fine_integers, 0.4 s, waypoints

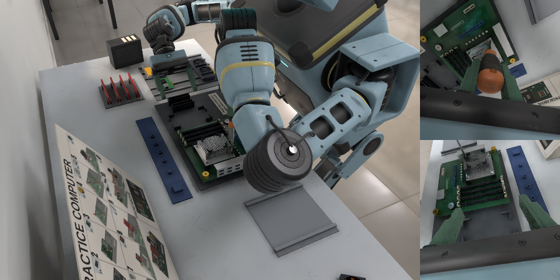R 396 -137 130, 0 82 -57, 100 1 0, 90. L 330 101 209, 1 0 -100, 68 74 1, 31. Base. Camera 659 735 732, -29 -69 -66, -92 40 -2
39648,-13687,13040,-16364,-16486,-8559,9006,33009,10085,20909,11350,29176,114,3142,0,0,0

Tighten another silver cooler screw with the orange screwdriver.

39717,-13685,13004,-16363,-16481,-8557,9006,33012,10216,21007,15413,27262,79,0,-56,-1,1
